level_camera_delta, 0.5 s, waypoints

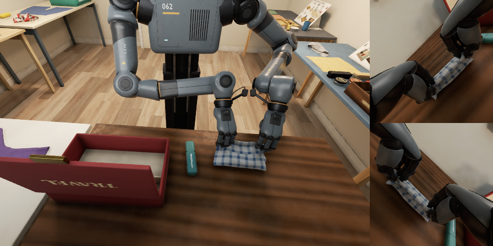R 170 508 440, 1 100 0, 7 -1 -100, 0, tips 17 44 122, 24 56 125, 6 55 124, -13 51 121. L 300 507 430, 0 100 1, 28 -1 96, 0, tips 17 -44 120, 24 -57 123, 6 -56 123, -13 -54 121. Base. Camera 582, 2 69 73, 100 -3 0

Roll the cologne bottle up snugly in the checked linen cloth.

R502547518501500500500t502513495i499488496m500496498r500499500 L502547519500500500500t501490496i499508497m500502499r500500500 B500500500
